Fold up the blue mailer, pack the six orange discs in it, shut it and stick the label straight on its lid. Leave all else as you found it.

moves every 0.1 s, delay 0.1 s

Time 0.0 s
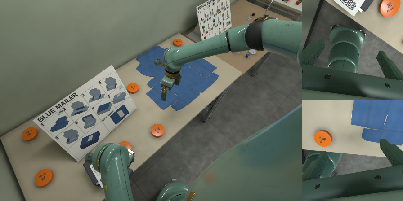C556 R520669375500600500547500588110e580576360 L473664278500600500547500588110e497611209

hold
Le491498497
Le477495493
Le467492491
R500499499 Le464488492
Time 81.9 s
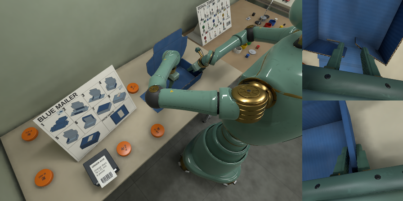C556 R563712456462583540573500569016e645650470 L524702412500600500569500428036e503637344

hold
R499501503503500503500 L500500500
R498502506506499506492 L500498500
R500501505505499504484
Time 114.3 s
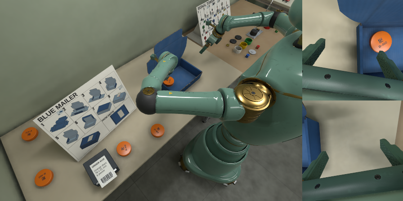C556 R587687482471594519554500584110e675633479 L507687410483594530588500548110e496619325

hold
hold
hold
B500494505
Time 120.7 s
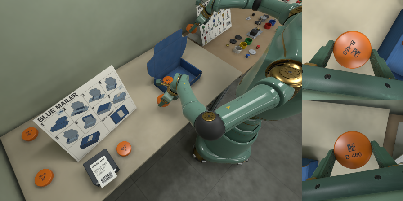C556 R568671516455587521544501590075e663630520 L517698385471594517552500586075e545621306

R525458478502495505500 L513492552500509500500e484500542
R525457478502496505500 L512492551501508500500e486497544
R525457478502496505500 L511492550501508500500
R524458477502495505500 L511492549501508500500
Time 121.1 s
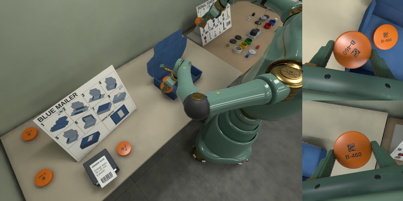C556 R579654507447582521538501592075e673623523 L522695407473594521561500579075e538621324

R524458477503495506500 L511492549500508500500
R525458477503495505500 L511493550500508501500
R521467482502497504500 L509494540501507501500
R511483490 L506497520
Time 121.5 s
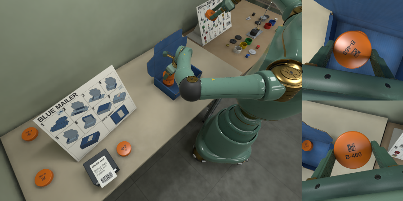C556 R589637498440577520532500595075e681616523 L526692428476594524570500571075e535621343

hold
R500499498500499500500
R500499500
hold
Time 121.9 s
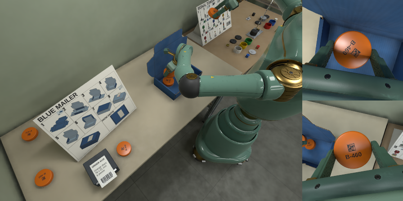C556 R590635497439576520531500595075e682614523 L527692431476594525571500570075e535622347

hold
L499513500
L498527501499500500500
L499534501
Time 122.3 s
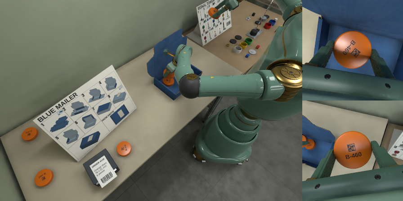C556 R590635497439576520531500595075e682614523 L526696431476594524571500570075e535623348

L500531501
L500524499
R501499499 L500516499501500500514
L501508500501500500511
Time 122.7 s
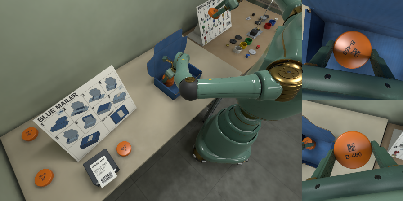C556 R590635497439576520531500595075e682614523 L526708432476594524571500570080e537631350

L501499499
L500477499e496483497
L500456498500500501524e494473493
L501446494501500502500e495471485
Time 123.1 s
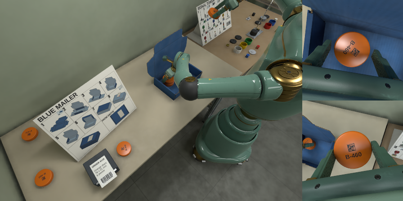C556 R590635497439576520531500595075e682614523 L526703432476594525571500570086e537629350

L501446488503500503500e496472478
L502448482504501504500e498472470
L504450478505501505500
L505448476506501505500
